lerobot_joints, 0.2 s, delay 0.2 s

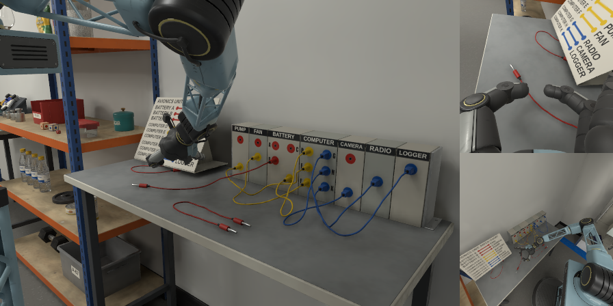R joints 96 97 54 117 -53 20 8, 554 -148 105, 51 64 -57, 83 -55 12, 24, tips 0 -25 158, 30 123 159, 0 23 160, -30 125 157. Torso joints 791. Base. Camera -469 -713 412, 92 31 -24, 32 -95 -1
{"j1.pos": 95.6, "j2.pos": 97.4, "j3.pos": 54.1, "j4.pos": 117.0, "j5.pos": -52.9, "j6.pos": 20.1, "j7.pos": 7.9, "grip.pos": 16, "thumb_x.pos": 0.0, "thumb_y.pos": -24.6, "thumb_z.pos": 157.6, "index_x.pos": 30.3, "index_y.pos": 122.8, "index_z.pos": 158.7, "middle_x.pos": 0.0, "middle_y.pos": 22.6, "middle_z.pos": 160.0, "ring_x.pos": -30.3, "ring_y.pos": 124.6, "ring_z.pos": 157.2, "t1.pos": 791.1, "forward.pos": 0.0, "left.pos": 0.0, "turn_left.pos": 0.0}

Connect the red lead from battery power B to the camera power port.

{"j1.pos": 89.6, "j2.pos": 101.1, "j3.pos": 57.8, "j4.pos": 110.1, "j5.pos": -53.2, "j6.pos": 35.2, "j7.pos": -1.6, "grip.pos": 16, "thumb_x.pos": 0.0, "thumb_y.pos": -24.4, "thumb_z.pos": 157.6, "index_x.pos": 30.3, "index_y.pos": 125.3, "index_z.pos": 156.7, "middle_x.pos": 0.0, "middle_y.pos": 21.7, "middle_z.pos": 159.9, "ring_x.pos": -30.3, "ring_y.pos": 124.5, "ring_z.pos": 157.3, "t1.pos": 790.4, "forward.pos": 0.2, "left.pos": 0.0, "turn_left.pos": 0.0}
